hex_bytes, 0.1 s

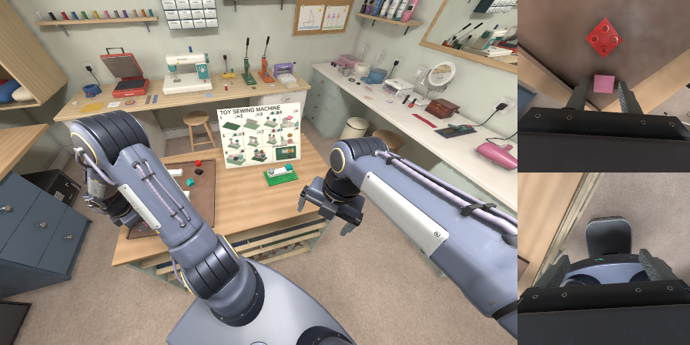R 169 429 213, 0 100 0, 82 0 -57, 110. L -475 663 300, 0 100 0, 78 0 -63, 45. Base. Camera 691, 0 75 66, 100 0 0

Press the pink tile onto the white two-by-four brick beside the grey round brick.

8008008008008008000007FF801810800800800969800800800
